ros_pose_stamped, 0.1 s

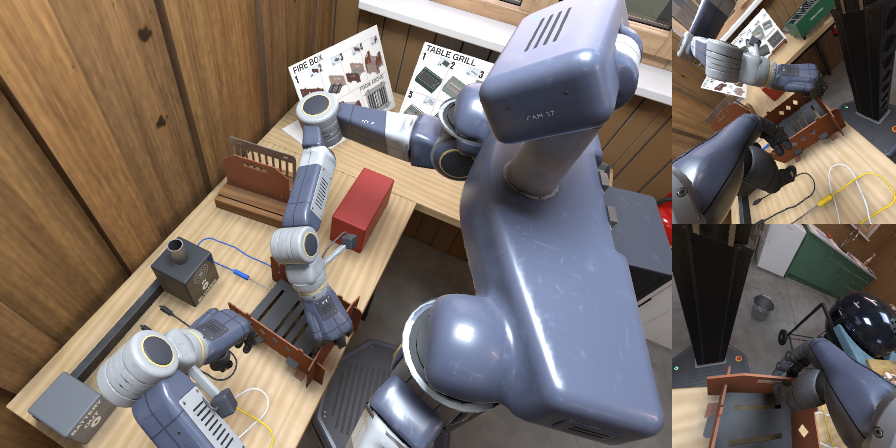R 232 72 997, -3 -10 -99, -74 67 -4, 3, tips 15 36 124, 26 55 125, 5 54 123, -10 42 57, -22 41 51. L 386 204 1091, -1 0 -100, 31 95 0, 22, tips 15 -28 124, 24 -66 125, 6 -65 125, -10 -40 66, -22 -39 59. Base. Camera 210 400 1793, 9 -60 -80, -97 -25 8
right_pose: {position: {x: 0.2322, y: 0.0722, z: 0.9965}, orientation: {x: 0.405, y: -0.913, z: 0.039, w: 0.036}}
right_gripper: {position: 0.0030}
right_thumb: {thumb_x: 0.0153, thumb_y: 0.0363, thumb_z: 0.1239}
right_index: {index_x: 0.0265, index_y: 0.0549, index_z: 0.1247}
right_middle: {middle_x: 0.0046, middle_y: 0.0538, middle_z: 0.1228}
right_ring: {ring_x: -0.0103, ring_y: 0.0422, ring_z: 0.0568}
right_little: {little_x: -0.0220, little_y: 0.0412, little_z: 0.0514}
left_pose: {position: {x: 0.3864, y: 0.2043, z: 1.0907}, orientation: {x: -0.155, y: -0.988, z: 0.001, w: 0.002}}
left_gripper: {position: 0.0221}
left_thumb: {thumb_x: 0.0146, thumb_y: -0.0281, thumb_z: 0.1241}
left_index: {index_x: 0.0239, index_y: -0.0656, index_z: 0.1250}
left_middle: {middle_x: 0.0059, middle_y: -0.0647, middle_z: 0.1248}
left_ring: {ring_x: -0.0099, ring_y: -0.0404, ring_z: 0.0661}
left_little: {little_x: -0.0217, little_y: -0.0391, little_z: 0.0593}
base: {forward: 0.0000, left: 0.0000, turn_left: 0.000}

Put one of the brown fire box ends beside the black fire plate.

right_pose: {position: {x: 0.2321, y: 0.0723, z: 0.9963}, orientation: {x: 0.405, y: -0.913, z: 0.039, w: 0.036}}
right_gripper: {position: 0.0242}
right_thumb: {thumb_x: 0.0154, thumb_y: 0.0288, thumb_z: 0.1247}
right_index: {index_x: 0.0258, index_y: 0.0659, index_z: 0.1256}
right_middle: {middle_x: 0.0062, middle_y: 0.0724, middle_z: 0.1248}
right_ring: {ring_x: -0.0104, ring_y: 0.0413, ring_z: 0.0614}
right_little: {little_x: -0.0214, little_y: 0.0402, little_z: 0.0554}
left_pose: {position: {x: 0.3862, y: 0.2043, z: 1.0909}, orientation: {x: -0.155, y: -0.988, z: 0.001, w: 0.002}}
left_gripper: {position: 0.0217}
left_thumb: {thumb_x: 0.0147, thumb_y: -0.0278, thumb_z: 0.1240}
left_index: {index_x: 0.0239, index_y: -0.0657, index_z: 0.1250}
left_middle: {middle_x: 0.0059, middle_y: -0.0648, middle_z: 0.1248}
left_ring: {ring_x: -0.0099, ring_y: -0.0406, ring_z: 0.0654}
left_little: {little_x: -0.0214, little_y: -0.0392, little_z: 0.0589}
base: {forward: -0.0001, left: -0.0001, turn_left: 0.000}
